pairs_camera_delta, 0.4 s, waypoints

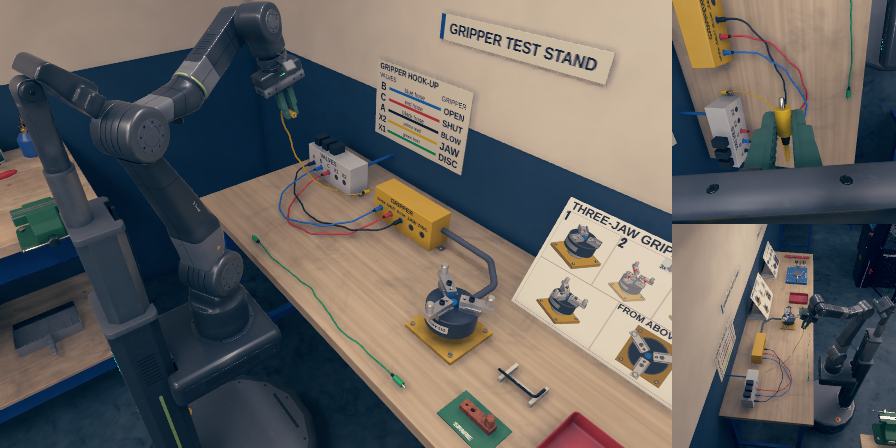R -111 -274 1168, 22 69 69, -77 56 -31, 13. Base. Camera 1764, -2 -81 -59

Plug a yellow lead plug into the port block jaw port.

position x=+9 y=-40 z=-41 rotation rx=+1.6 ry=-0.2 rz=-3.3 grip=-13 | base forward=+0 left=+0 turn_left=+0.0
